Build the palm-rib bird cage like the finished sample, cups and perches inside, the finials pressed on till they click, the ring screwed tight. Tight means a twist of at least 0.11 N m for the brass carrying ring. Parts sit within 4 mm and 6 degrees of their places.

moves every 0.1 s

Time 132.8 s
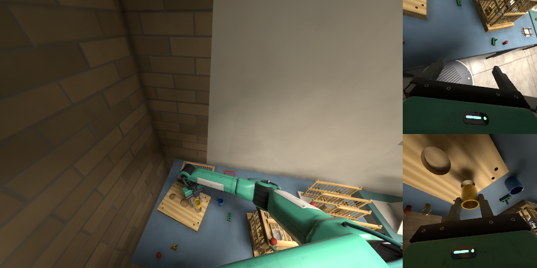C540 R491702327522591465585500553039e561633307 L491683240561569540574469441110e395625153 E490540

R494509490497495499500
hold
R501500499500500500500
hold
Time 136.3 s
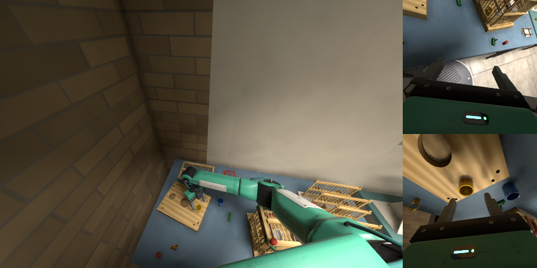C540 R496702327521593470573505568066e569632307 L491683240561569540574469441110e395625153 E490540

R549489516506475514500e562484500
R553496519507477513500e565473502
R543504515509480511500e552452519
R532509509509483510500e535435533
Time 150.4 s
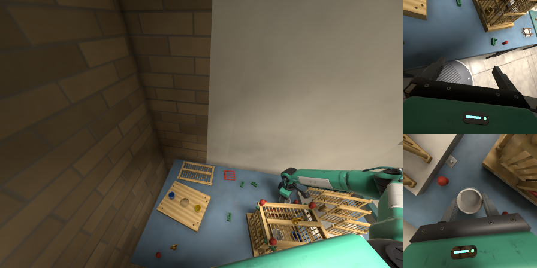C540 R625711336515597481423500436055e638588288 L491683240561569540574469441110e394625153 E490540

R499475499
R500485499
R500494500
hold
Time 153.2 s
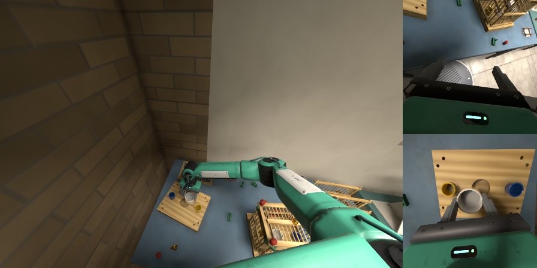C540 R477701335492597478405499530055e565616321 L491683240561569540574469441110e395625153 E490540

R478521498499514499500
R492513499500508500500
R499504499
hold
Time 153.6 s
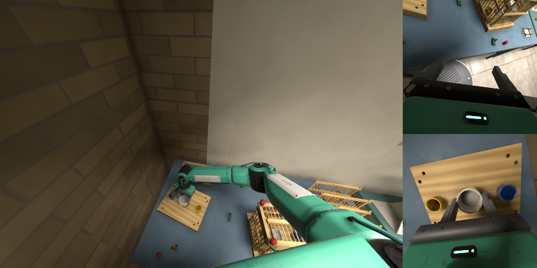C540 R470707335489597478410500543055e559620319 L491683240561569540574469441110e395625153 E490540

hold
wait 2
R501499500
R502499500
hold
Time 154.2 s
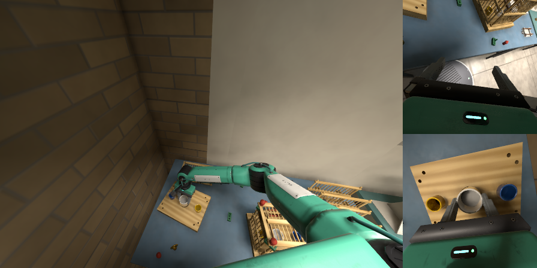C540 R471707335489597478410500543055e559620319 L491683240561569540574469441110e395625153 E490540

hold
hold
R501500499
R501501499
R501504499
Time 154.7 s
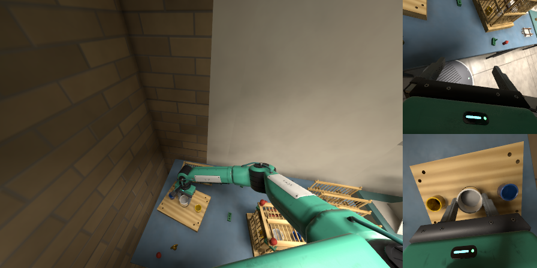C540 R471708335489597478410500543055e559620319 L491683240561569540574469441110e395625153 E490540

R501507499
R501508498
R500507498
hold
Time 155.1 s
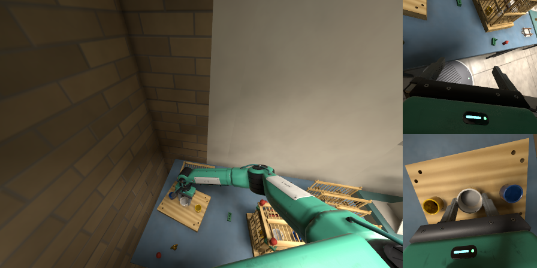C540 R471711335489597478410500543055e558622318 L491683240561569540574469441110e395625153 E490540

hold
hold
R501506499
R501512499500500500516
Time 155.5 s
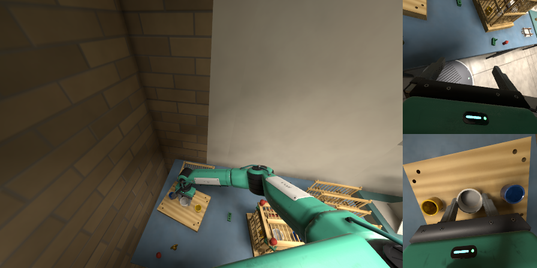C540 R471713335489597478410500543055e557622317 L491683240561569540574469441110e395625153 E490540

R501508499
hold
R501500500
R501498500
R501487500
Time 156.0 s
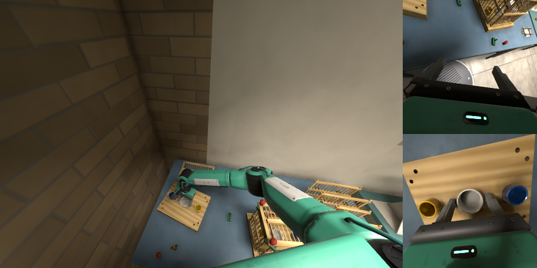C540 R471714335490597478410500543071e556623317 L491683240561569540574469441110e395625153 E490540

R503476500500499500500
R515475503502495500500
R530478505503491501500
R547479508504486502500
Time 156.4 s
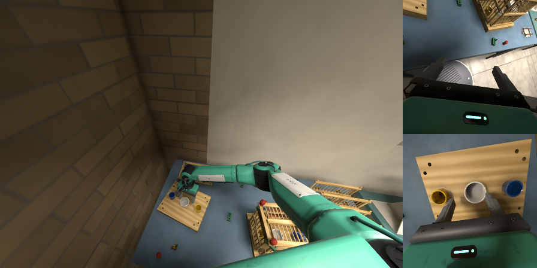C540 R478705336491598480407498536071e566618320 L491683240561569540574469441110e395625153 E490540

R557479509504483502500
R561478509503482502500
R562478508503482502500
R562480507503483502500e552474495
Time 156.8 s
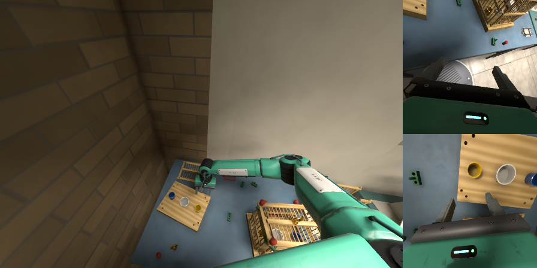C540 R503695340492598484401493510071e590608320 L491683240561569540574469441110e395625153 E490540

R562480506503483501470
R562479504502483501500
R562480503502484501500
R563480503502485501500
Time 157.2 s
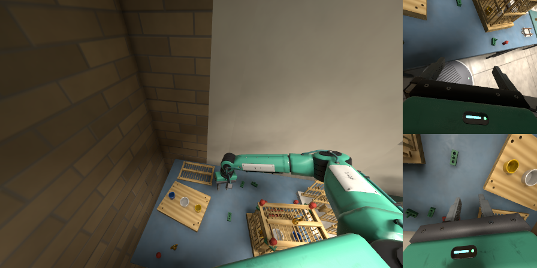C540 R531686342493599487402491484041e613596313 L491683240561569540574469441110e395625153 E490540

R562481502502485501500
R562482501502485500500
R562482500503486500500
R562482500502486500500e536472469
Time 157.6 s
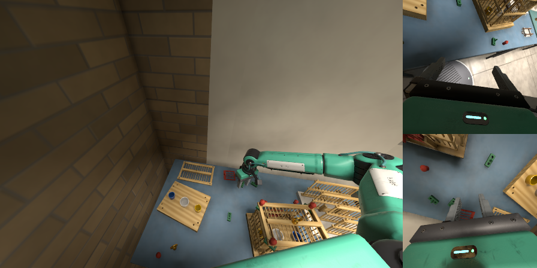C540 R558679343495599489408491462041e631586300 L491683240561569540574469441110e394625153 E490540

R563483499502486500500
R564484498502486500500
R564486497502486500500
R564487498502486500500
